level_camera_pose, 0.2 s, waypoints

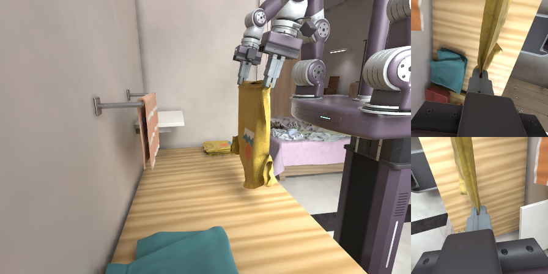R 137 21 864, -23 97 -9, -96 -24 -14, 3. L 174 20 623, -25 97 2, 96 24 15, 3. Base. Camera 1212, -1 26 96, 100 3 0
R534505466477597491404476486003 L544505406475597502596524515003 B500500500

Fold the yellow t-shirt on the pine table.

R534505466477597491404476486000 L544505406475597502596524515002
